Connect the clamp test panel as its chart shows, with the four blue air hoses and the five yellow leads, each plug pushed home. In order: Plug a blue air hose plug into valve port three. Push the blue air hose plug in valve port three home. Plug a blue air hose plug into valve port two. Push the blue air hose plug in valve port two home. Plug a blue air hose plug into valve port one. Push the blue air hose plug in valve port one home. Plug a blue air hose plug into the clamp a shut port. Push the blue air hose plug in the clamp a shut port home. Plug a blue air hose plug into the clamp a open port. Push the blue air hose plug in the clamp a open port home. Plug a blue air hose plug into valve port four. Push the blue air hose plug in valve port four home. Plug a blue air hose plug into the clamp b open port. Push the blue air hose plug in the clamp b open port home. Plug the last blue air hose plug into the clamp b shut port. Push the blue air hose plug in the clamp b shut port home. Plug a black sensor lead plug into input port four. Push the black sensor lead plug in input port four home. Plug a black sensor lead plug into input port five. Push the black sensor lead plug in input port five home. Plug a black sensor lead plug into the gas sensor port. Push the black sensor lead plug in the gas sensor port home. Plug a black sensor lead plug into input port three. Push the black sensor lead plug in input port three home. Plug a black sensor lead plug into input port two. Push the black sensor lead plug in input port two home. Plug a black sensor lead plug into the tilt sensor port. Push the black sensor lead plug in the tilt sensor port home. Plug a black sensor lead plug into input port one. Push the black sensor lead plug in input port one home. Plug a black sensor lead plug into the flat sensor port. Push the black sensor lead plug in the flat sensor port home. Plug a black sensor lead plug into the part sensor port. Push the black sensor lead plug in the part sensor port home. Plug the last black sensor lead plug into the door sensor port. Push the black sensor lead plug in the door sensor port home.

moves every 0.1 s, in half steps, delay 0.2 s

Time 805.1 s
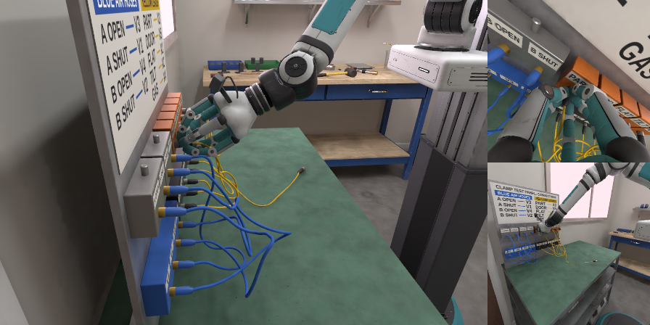C527 R475567393414549490504527596007t500490645i509497646m505508646r491513645l486494646e588468447

R485512507
R487510505
R491508505
R495504504
R498502501
R501500502
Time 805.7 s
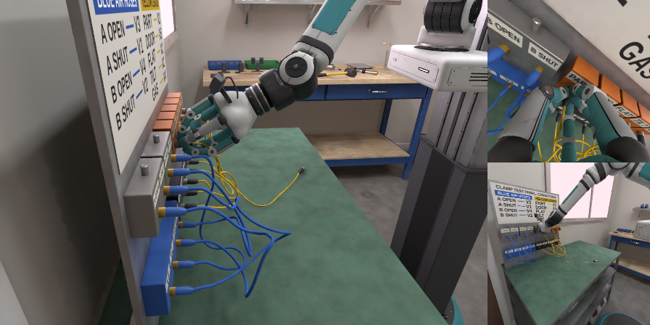C527 R475567393413549490504527596007t500490645i509497646m505509646r491512645l486494646e588468447

hold
Rt500512492i482506487m488483486r511484488l519507488
Rt500501500i500500501m500499500r500499500l501500500
Rt500499500i501500500m500501500r500501500l499500500
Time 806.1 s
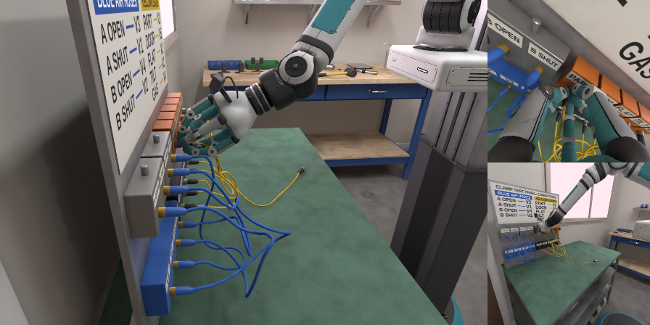C527 R475567393414549490505527596007t500490645i509497646m505509646r491513645l486494646e588467447

hold
Rt500500499i501500499m500500499r500500499l500500499
Rt500499499m500500499r500500499l500500499
Rt500495499i504498499m503503499r497503499l496499499
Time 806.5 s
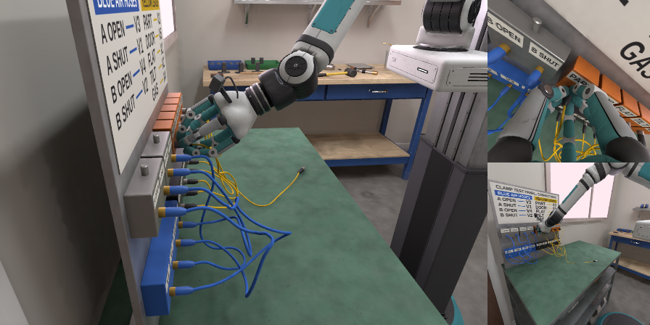C527 R475567393414550490505527596012t500488646i511497646m506510647r490515646l484493647e588467447

Rt500491501i507497501m506508500r496505500l493499500
Rt500491502i508497501m507509500
Rt500495502m505505501r498503501l496500501
R508494504t500496501i505498501m503503501r498503501l497500501
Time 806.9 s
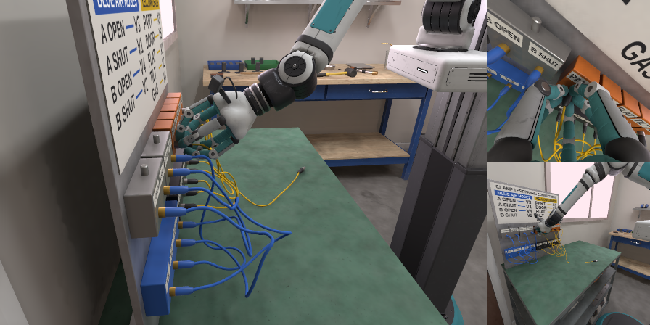C527 R475567393414550490505527596019t500484645i514495646m508513646r488517645l481492645e588467447

R518492504t500494500i507498500m503504501r496505501l495499501
R519494505r497504500l496499500
R511496504m502503500r499502500l498500500
Rr500499500
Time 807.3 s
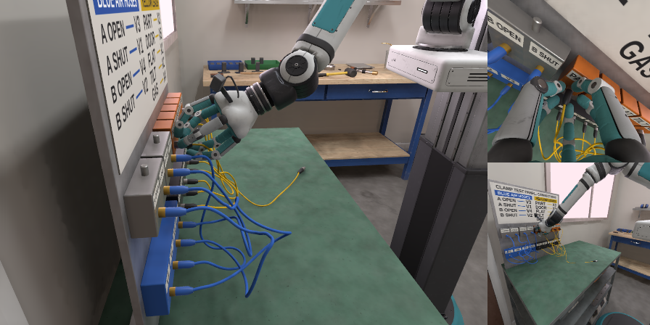C527 R476567393414550490505527596031t500478647i521493647m513519647r486520646l477492646e589466447

Rr501499500
hold
R512490503t500497500i504499500m503503500r498502500l497499500
R528476506t500494500i506498500m504505500r497504500l495498500
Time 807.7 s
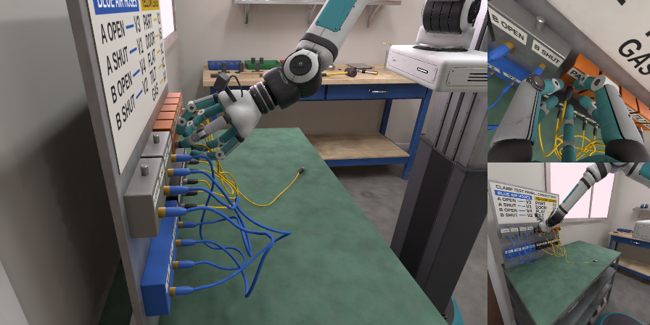C527 R477567393414550490505527596038t500473647i526492647m515522647r484523647l474492647e589465447

R553466509500502500500l495498500
R579466517499508498500r498503500
R597472523496518498500
R602482530496530498500
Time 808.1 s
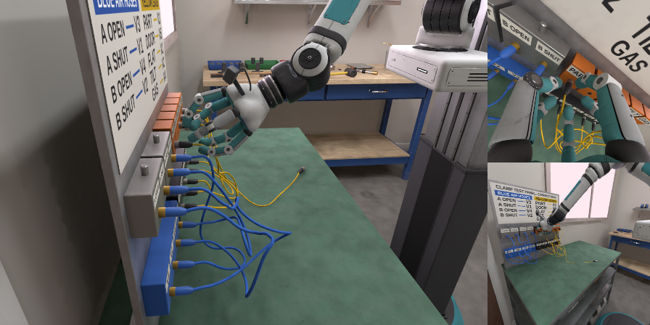C527 R483563394414550491505527596047t500468647i530490647m519526647r482525646l470490647e593460448

R596498539495540497500
R588512553495548494500
R578524564495552494500
R567530567493552495500
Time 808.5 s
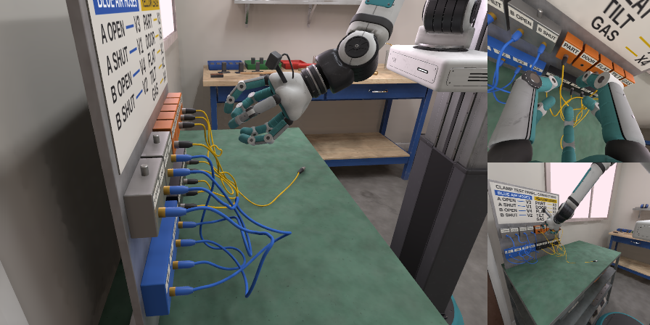C527 R502559399414551502520530593050t500467647i532490647m519527647r481527647l469490647e604450447

R557534567493552495500
R553536565492552493500
R549538563492552493500
R547538563493552495500
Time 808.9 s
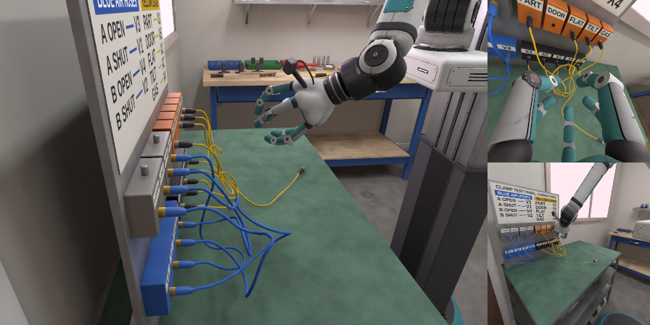C527 R519565415424556533557533575050t500467647i532490647m519527647r481527647l469490647e607451444

R544538562493552495500
R540540560493552495500
R535542561493552495500
R532546561492550493500
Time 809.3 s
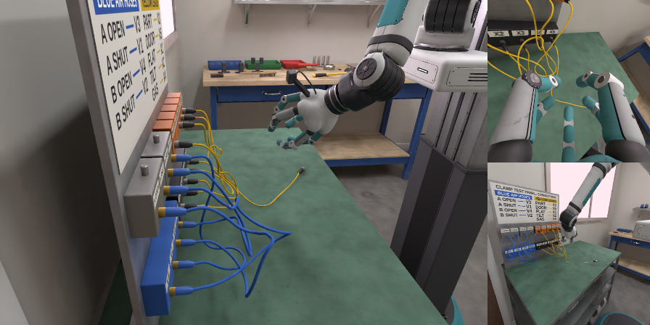C527 R529574429443561555582534546050t500467647i532490647m519527647r481527647l469490647e604454442

R531548562492550493500
R528548565493550495500
R523550566493550495500
R520554568492550493500
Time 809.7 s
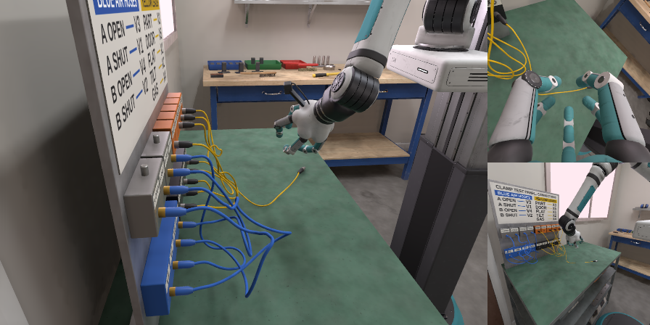C527 R537584442470566569594532510050t500467647i532490647m519527647r481527647l469490647e597460443

R517558570491550495500
R515562575492550496500
R516564576493548495500
R520564578493546495500
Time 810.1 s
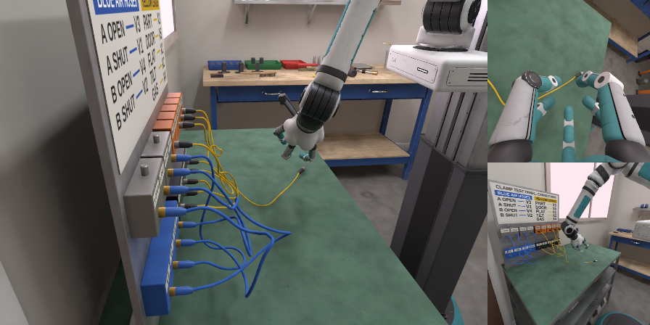C527 R542597457500571571592527473050t500467647i532490647m519527647r481527647l469490647e587468448

R522560574492542496500
R520558568493534498500
R514544550496522498500
R508522527499512498500
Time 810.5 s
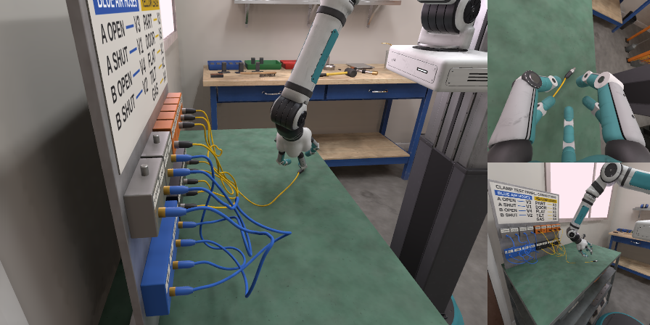C527 R546611473526574562578522441050t500467647i532490647m519527647r481527647l469490647e576477458

R505506509
hold
hold
hold
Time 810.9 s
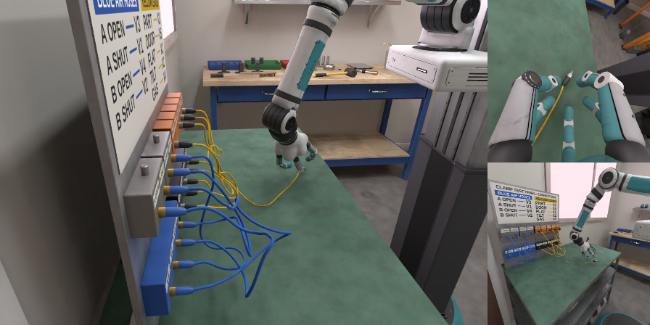C527 R548618479534574558571520432050t500467647i532490647m519527647r481527647l469490647e572482463

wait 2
R517512528500506500500t500501500i499500500m499499500r501499500l501500500
R532526551500510500500t500506498i492503497m495493497r505493497l508503497
R533532553500510500500t500501500i499500500m499498500r501499500l501501500
R522530538498508501500t500504499i495502498m496495498r503496498l505502498
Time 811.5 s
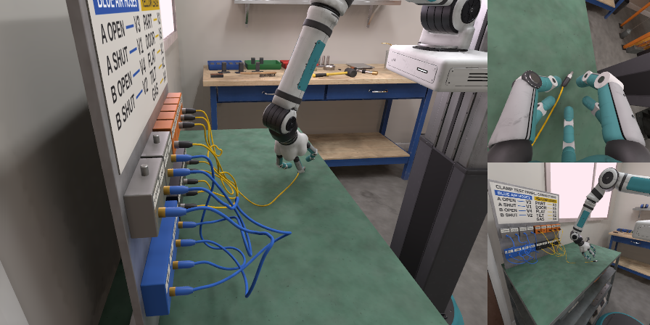C527 R549619481535574557570520431050t500467647i532490647m519527647r481527647l469490647e571482464

R514528522t500509497i488504495m493490495r507490495l512504495
R507524512t500501500i499500500m499499500r500499500l501500500
R505516506501500502500t500497501i504499502m503504502r497503502l496498502
R502506503r495507504
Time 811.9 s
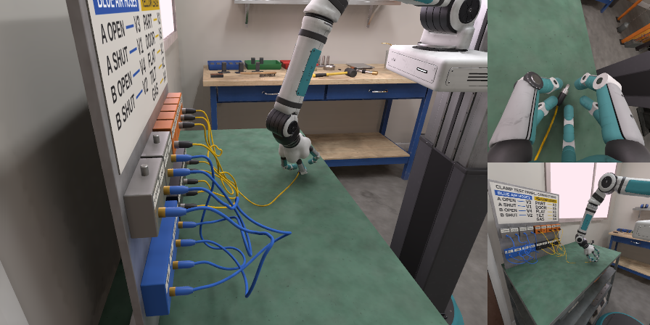C527 R554626490538575555566520427037t500472645i525492644m515521645r485521644l475492644e569485469

hold
hold
hold
R501502502t500503500i497501500m498497500r502497500l503501500
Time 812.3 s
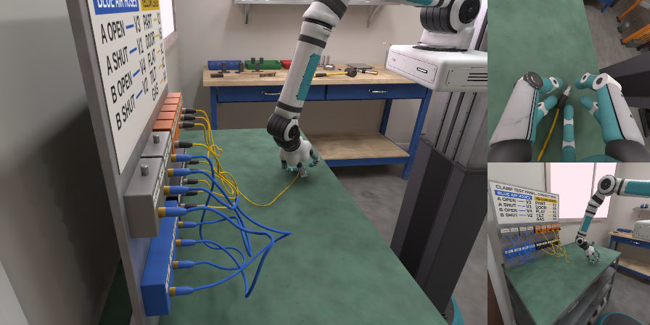C527 R555628490538574555565521427044t500470646i529491646m518524646r482524647l472490646e568487469

R501504502t500504500i496501500m497496500r503496500l504502500
R502504503t500504500i496501500
R502504503i497501499m498497499r502497499l503501499
Rt500510496i486504494m491488493r509488493l514504494
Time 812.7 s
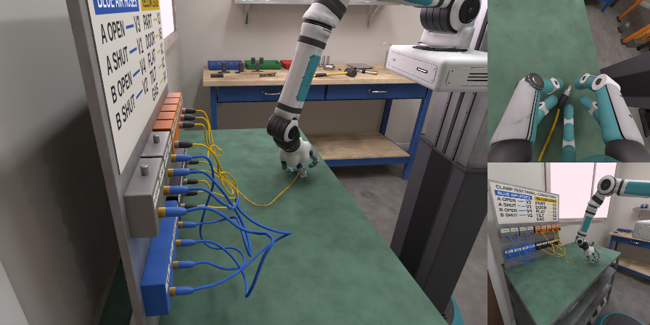C527 R554629490538574555565521427039t500472646i526492646m516522647r484522647l474491646e568488469

R501502502t500501500i499500500m500499500r500499500l501500500
Rt500505498i492502497m495493497r505493497l508503497
R501500502t500508496i488504494m493490494r507487493l513506493
R501500502t500518490i477508485m485480485r515478484l524510484
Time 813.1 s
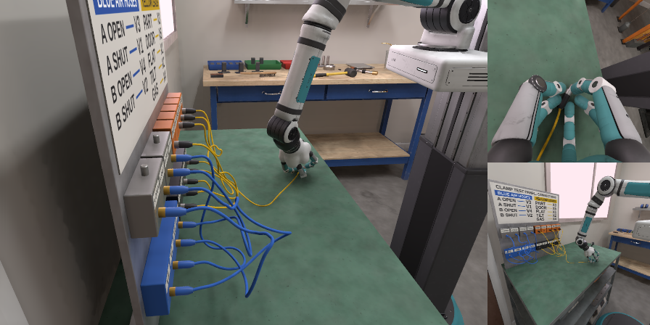C527 R555630491538574555565521427026t500478645i519494644m512516644r489518645l480492645e568489469

R501502502t500520488i474509481m484478481r516474479l527512480
R501504502t500515491i481507485m488483485r512476481l523513482
R501504502i483507487l522514482
R502504503
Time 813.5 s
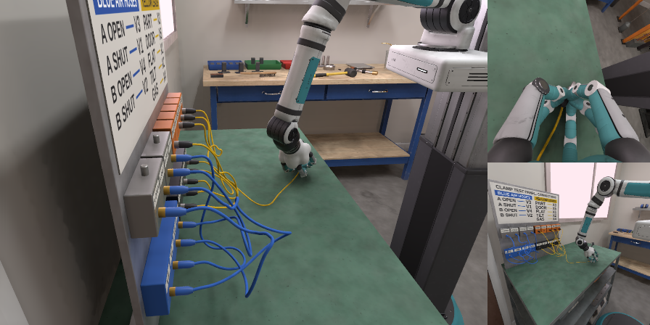C527 R554631491538574555565521427006t500488640i507496638m505507638r496513641l489491641e568489469

hold
hold
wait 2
R501494502
R500480500
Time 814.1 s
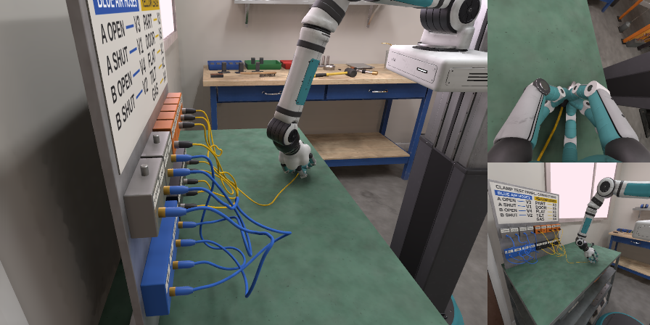C527 R554632491538574555565521427006t500489640i507497638m505507639r496513642l489491641e567490469

R500464500
R501454502
R504456502
R503472500
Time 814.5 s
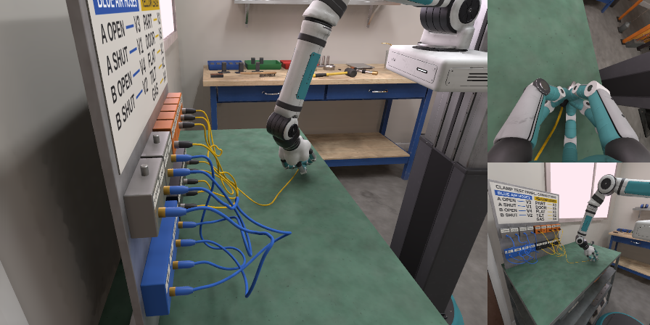C527 R554626491537575555565521427006t500489640i507497638m505507639r496513642l489491641e568487469

hold
R501498502
hold
hold
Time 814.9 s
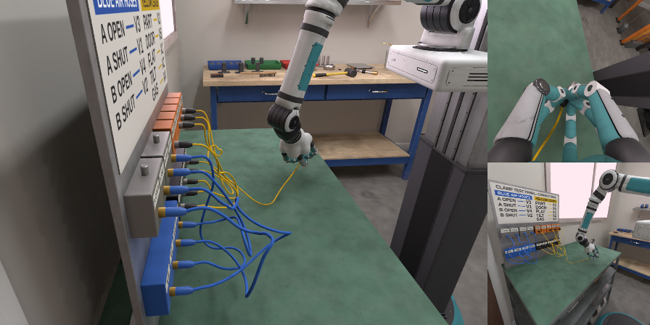C527 R554622490538575555565521427006t500489640i507497638m505507639r496513642l489491641e570481469

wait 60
R496480478500488500500
R487460451499476498500
R484450434499466498500
R485448433499460498500
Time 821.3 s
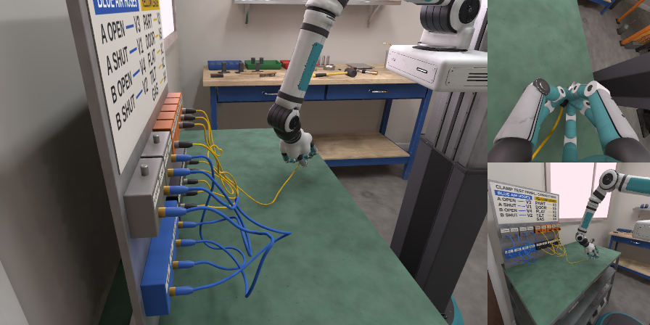C527 R554620489536574556568521430006t500489640i507497638m505507639r496513642l489491641e571480468

R485448435497456500500
R488450439497456500500
R490452442500456500500
R490456442500456500500
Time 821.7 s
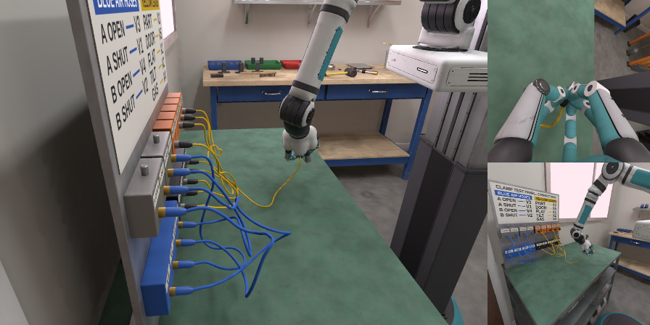C527 R549609474519575563586519452006t500489640i507497638m505507639r496513642l489491641e579472457

R491460443497456500500
R495460445497456500500
R495460448499456498500
R495462448499456498500
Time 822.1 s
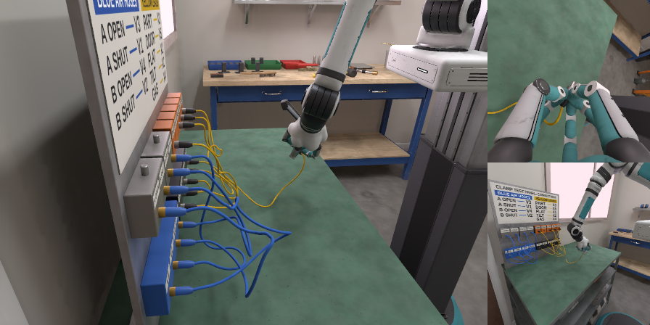C527 R546600461497576565597519483006t500489640i507497638m505507639r496513642l489491641e588464450

R495462448499456498500
R496462450498456501500
R495462451498456501500
R495462451499456498500
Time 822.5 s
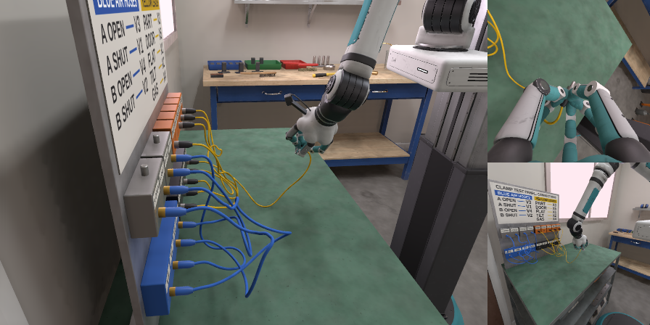C527 R544592449477576560597517516006t500489640i507497638m505507639r496513642l489491641e597456447

R489462453499456498500
R480462452497456500500
R473464455497456500500
R467464457497456500500
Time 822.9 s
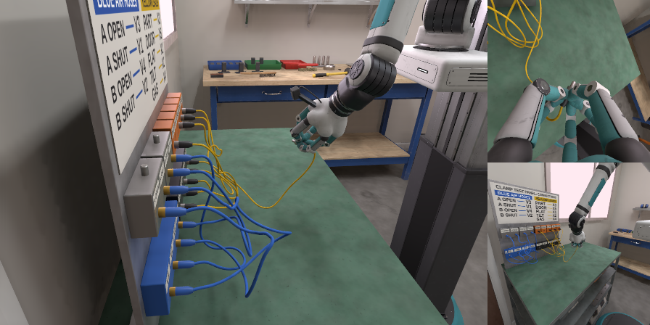C527 R542584437458577548587517547006t500489640i507497638m505507639r496513642l489490641e605449447

R459466461497456500500
R453466466499456498500
R445470469499456498500
R438470472497456500500
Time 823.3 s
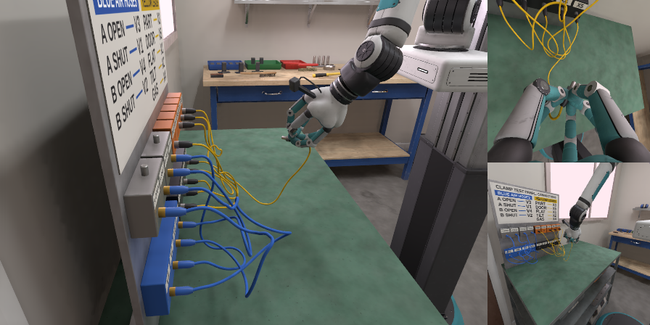C527 R534577426445578531566518573006t500489640i507497638m505507639r496513642l489490641e608444451

R431470473497456500500
R424472471497456500500
R419474472497458500500
R418474473498464501500
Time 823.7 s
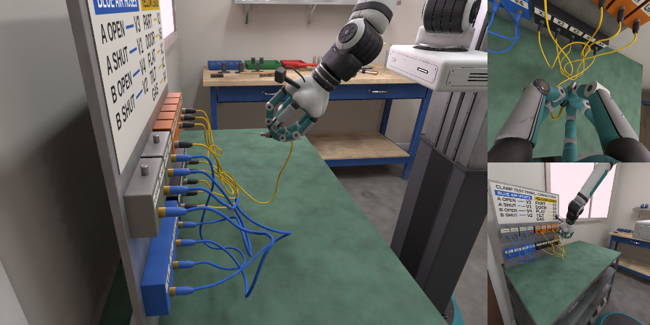C527 R520571419439579511539518590006t500489640i507497638m505507639r496513642l489490642e605442456

R416478474498478501500
R415482475
R417492479
R425498485498500501500
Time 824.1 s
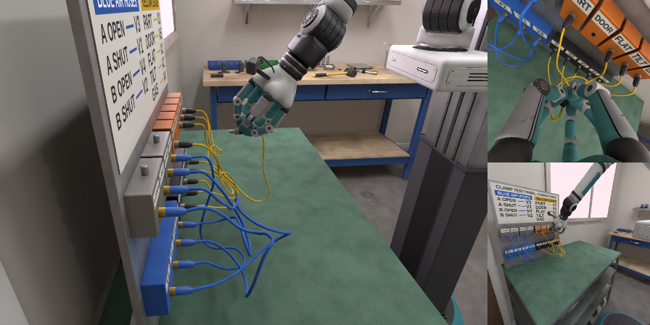C527 R501566412439579495516518597006t500489640i507497638m505507639r496513642l489490642e599445459

R438502492
R453502499
R474500500
R493498501
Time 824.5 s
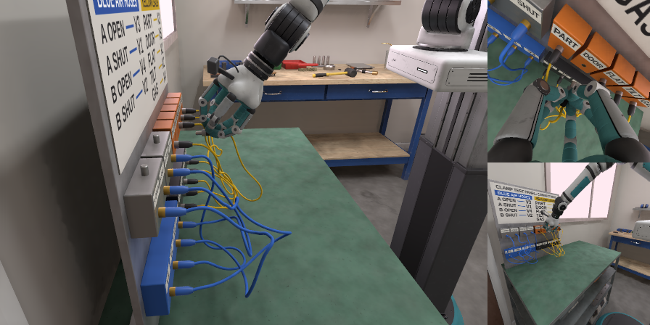C527 R484566408439579494515519597006t500489640i507497638m505507639r496513642l489490642e591454457

R500496503
hold
hold
hold
